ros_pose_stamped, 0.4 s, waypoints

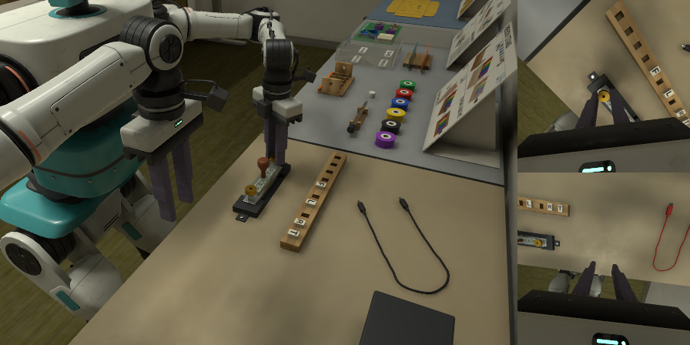R 355 -189 188, 0 0 -100, -7 -100 0, 39. L 392 197 53, 0 0 -100, 84 -55 0, 26. Base. Camera 664 -628 613, -29 77 -57, 93 36 0
right_pose: {position: {x: 0.3553, y: -0.1887, z: 0.1882}, orientation: {x: -0.999, y: 0.037, z: -0.001, w: 0.002}}
right_gripper: {position: 0.0392}
left_pose: {position: {x: 0.3924, y: 0.1968, z: 0.0534}, orientation: {x: 0.880, y: 0.475, z: -0.001, w: 0.001}}
left_gripper: {position: 0.0263}
base: {forward: 0.0000, left: 0.0000, turn_left: 0.000}

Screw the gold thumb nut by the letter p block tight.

right_pose: {position: {x: 0.3563, y: -0.1881, z: 0.1884}, orientation: {x: -0.999, y: 0.032, z: 0.000, w: 0.003}}
left_pose: {position: {x: 0.3930, y: 0.1963, z: 0.0538}, orientation: {x: 0.981, y: 0.195, z: -0.002, w: 0.000}}
left_gripper: {position: 0.0234}
base: {forward: 0.0003, left: -0.0001, turn_left: 0.000}
